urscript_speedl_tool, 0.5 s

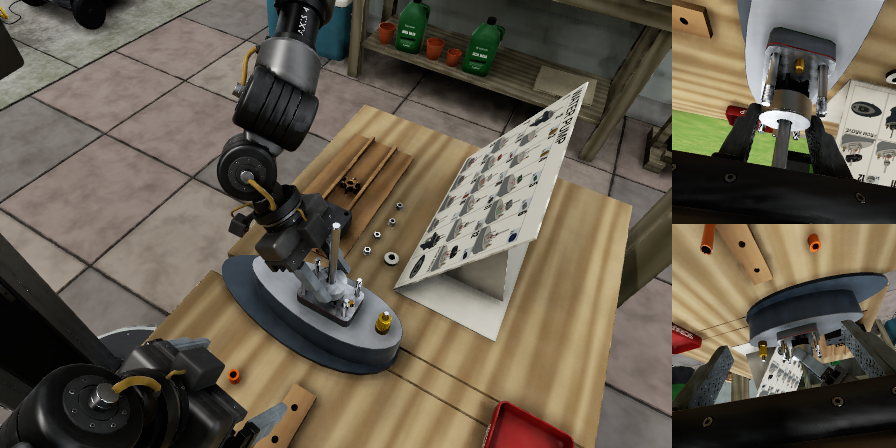R -88 476 160, 35 81 47, -80 0 60, 110. L 21 531 325, 54 78 -31, 50 0 87, 47. Base. Camera 1468, 4 77 63, 100 -5 0

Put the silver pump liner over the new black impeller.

speedl(in_tool([0.000, 0.000, 0.000, 0.00, 0.00, 0.00]), a=5) # right
rq_move(1) # right
speedl(in_tool([0.008, 0.000, 0.009, 0.00, 0.00, 0.00]), a=5) # left
rq_move(170) # left
set_base([0.000, 0.000, 0.000])
